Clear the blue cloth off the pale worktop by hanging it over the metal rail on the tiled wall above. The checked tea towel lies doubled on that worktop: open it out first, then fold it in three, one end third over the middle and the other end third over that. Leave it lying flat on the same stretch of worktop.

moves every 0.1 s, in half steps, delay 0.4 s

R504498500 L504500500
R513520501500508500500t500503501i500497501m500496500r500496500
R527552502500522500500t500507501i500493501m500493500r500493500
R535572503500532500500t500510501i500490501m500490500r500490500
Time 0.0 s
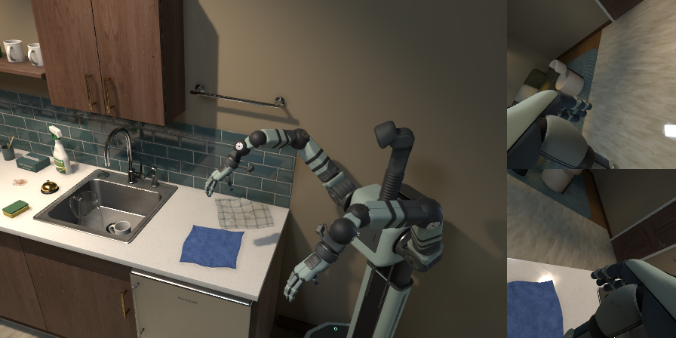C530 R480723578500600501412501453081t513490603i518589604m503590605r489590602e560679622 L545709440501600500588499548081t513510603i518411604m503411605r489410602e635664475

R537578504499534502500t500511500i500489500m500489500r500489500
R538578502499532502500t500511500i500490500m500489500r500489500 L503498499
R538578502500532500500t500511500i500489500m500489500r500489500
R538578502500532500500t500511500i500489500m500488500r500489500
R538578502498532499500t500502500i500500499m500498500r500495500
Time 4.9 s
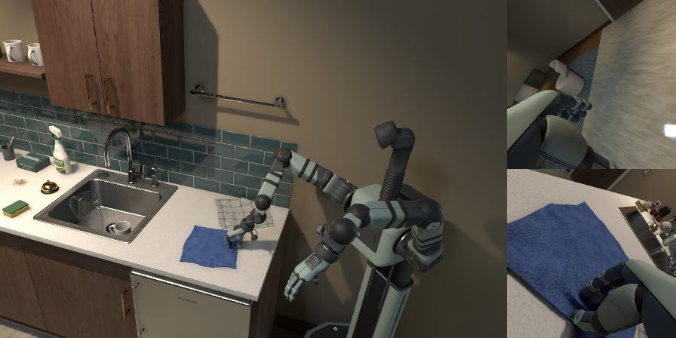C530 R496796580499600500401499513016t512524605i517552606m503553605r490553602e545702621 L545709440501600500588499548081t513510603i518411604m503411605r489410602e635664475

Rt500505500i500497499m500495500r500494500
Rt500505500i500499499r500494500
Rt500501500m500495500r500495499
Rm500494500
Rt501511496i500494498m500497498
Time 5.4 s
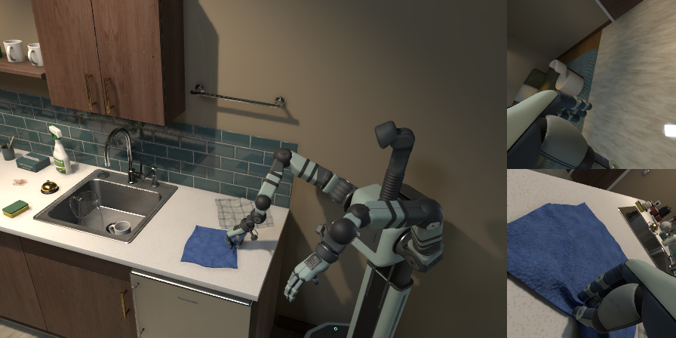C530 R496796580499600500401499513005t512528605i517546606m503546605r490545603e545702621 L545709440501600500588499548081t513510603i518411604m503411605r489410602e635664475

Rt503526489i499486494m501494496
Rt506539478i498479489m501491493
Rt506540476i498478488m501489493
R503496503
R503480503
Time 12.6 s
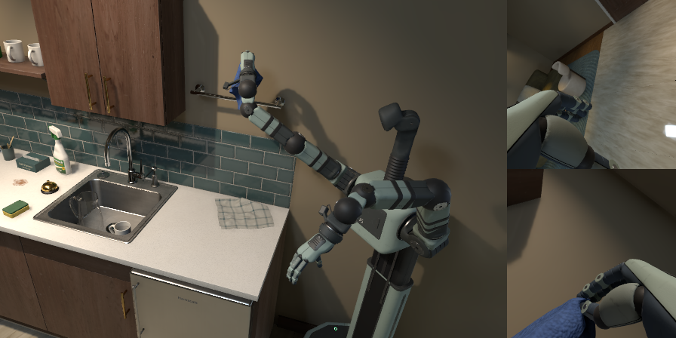C530 R498601644500515599500401515000t510535603i518545605m504548608r489539602e551668590 L545692440501600500588499548081t513510603i518411604m503411605r489410602e635647475

R533496583e508494518
R521500549e504498512
hold
R505498498
hold
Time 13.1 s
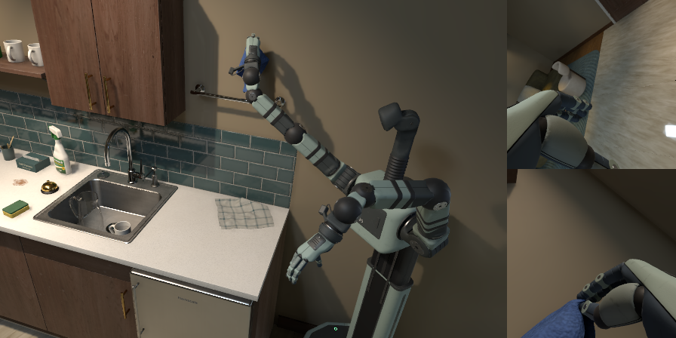C530 R503590662503500600500400500000t510535603i518545605m504548608r489539602e553665604 L545692440501600500588499548081t513510603i518411604m503411605r489410602e635647475

hold
hold
R509500499
R512500498
hold
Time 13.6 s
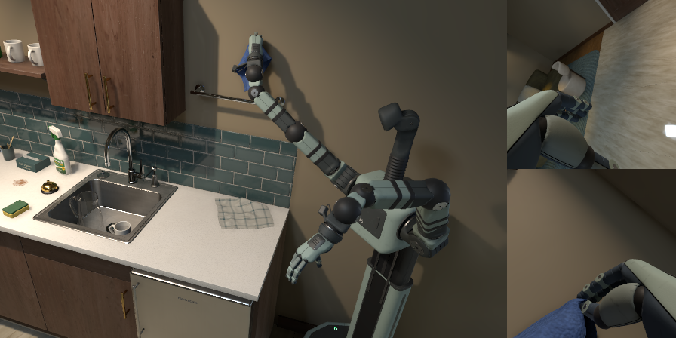C530 R506590671503500600500400500000t510535603i518545605m504548608r489539602e554664605 L544692440501600500588499548081t513510603i518411604m503411605r489410602e635647475

hold
hold
hold
R504538502488502502500
R500576500478506502500
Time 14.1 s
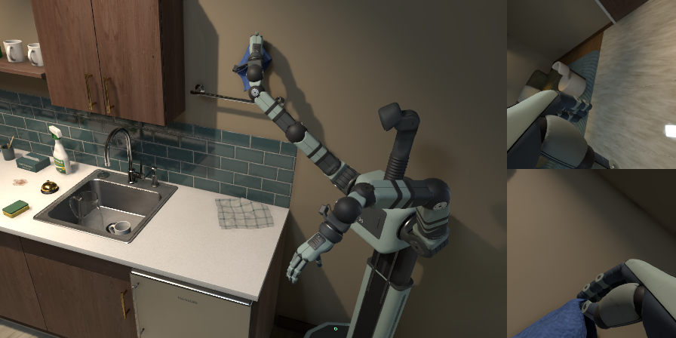C530 R507590671503500600500400500000t510535603i518545605m504548608r489539602e554664604 L545692440501600500588499548081t513510603i518411604m503411605r489410602e635647475

R498588495474506500500
R500586496471506501500
R502578496469506502500
R504572500464506503500
R504566500464504503500
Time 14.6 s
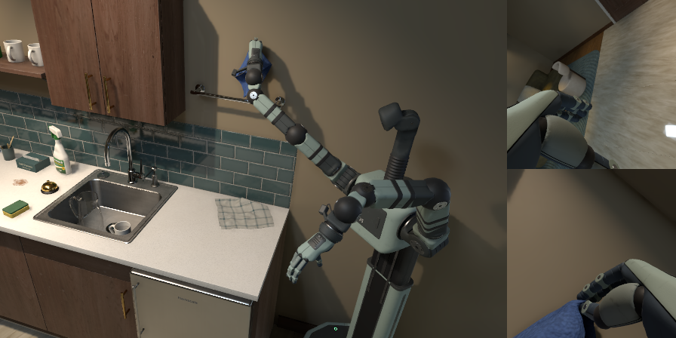C530 R506599672505509600501400509000t509535603i518545605m504548608r489539602e553664597 L545692441501600500588499548081t513510603i518411604m503411605r489410602e635647475

R504562495464504503500
R500554483466504504500
R496546468468502504500
R493534454472500504500
R490526444475500503500
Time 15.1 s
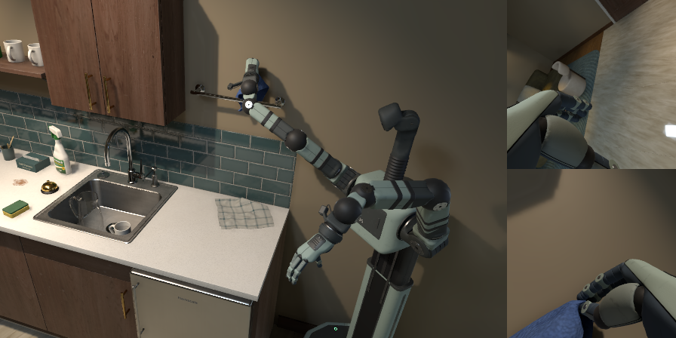C530 R505621671509538592504407538000t509535603i518545605m504548607r489539602e552666590 L545692440501600500588499548081t513510603i518411604m503411605r489410602e635647475

R490528444478500502500
R492534449480502501500
R493538454482500501500
R493542458484500502500
R495546464486500503500
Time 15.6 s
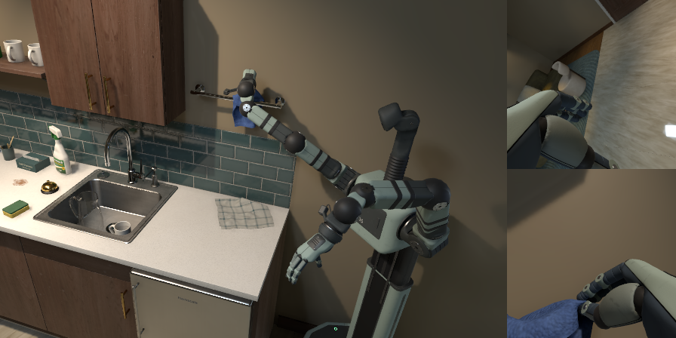C530 R502634661508562578507422562000t509535603i518544605m504548607r489538602e551668589 L544692440501600500588499548081t513510603i518411604m503411605r489410602e635647475

R496548468487500501500
R500550478488500502500
R502550490493500501500
R504550500
R508548507
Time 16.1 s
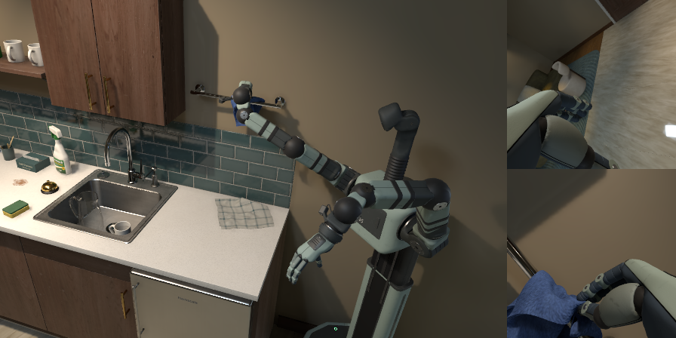C530 R498646648507574567509433574000t509534603i518544605m504548607r489539602e550670583 L545692440501600500588499548081t513510603i518411604m503411605r489410602e635647475

R509544515502500501500
R511540522504500500500
R512540524507500499500
R512536524506500500500
R507522514
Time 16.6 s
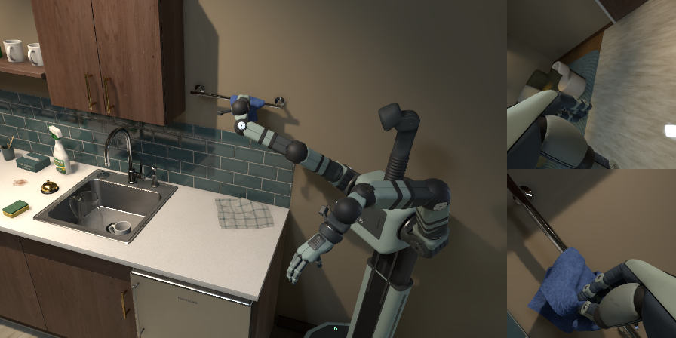C530 R498660646507578563509437577000t509534603i518544605m504548607r489538602e552671575 L545692440501600500588499548081t513510603i518411604m503411605r489410602e635647475

R505506504502500501500
hold
hold
hold
hold
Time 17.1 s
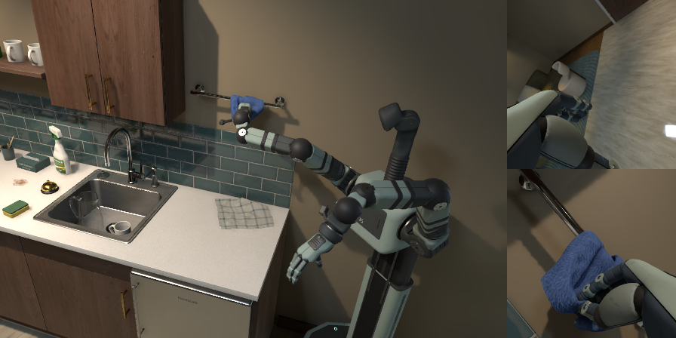C530 R499670651507575566509433574000t509534603i518544605m504548607r489538602e555668573 L545692440501600500588499548081t513510603i518411604m503411605r489410602e635647475

hold
R502498501
hold
hold
hold
